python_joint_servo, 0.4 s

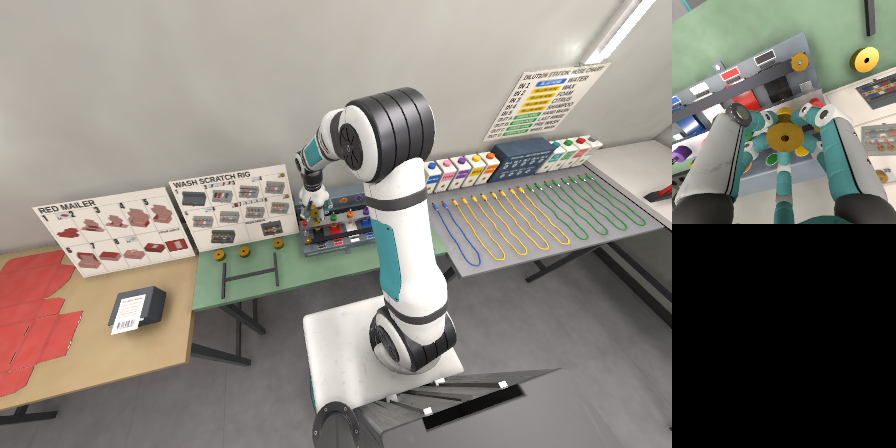R joints -12 27 109 0 45 0, 554 110 151, -1 0 -100, 98 22 -1, 37, tips 0 -26 146, 26 -8 146, 16 22 146, -15 21 146, -24 -8 146. Torso joints 721. Base. Head -14 54. Camera 13 170 837, 56 -15 -81, -25 -97 0
arm.servo_j([-0.217, 0.471, 1.896, -0.001, 0.779, -0.005])
arm.gripper.move(0.037)
arm.move_thumb(0.000, -0.026, 0.146)
arm.move_index(0.026, -0.008, 0.146)
arm.move_middle(0.016, 0.022, 0.146)
arm.move_ring(-0.015, 0.021, 0.146)
arm.move_little(-0.024, -0.008, 0.146)
torso.move(0.721)
base.move(0.000, 0.000, 0.000)
head.move(-0.250, 0.950)

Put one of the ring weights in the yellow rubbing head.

arm.servo_j([-0.218, 0.485, 1.895, -0.001, 0.764, -0.005])
arm.gripper.move(0.022)
arm.move_thumb(0.001, -0.004, 0.134)
arm.move_index(-0.006, 0.000, 0.125)
arm.move_middle(-0.006, -0.002, 0.126)
arm.move_ring(0.007, -0.001, 0.127)
arm.move_little(0.004, 0.002, 0.128)
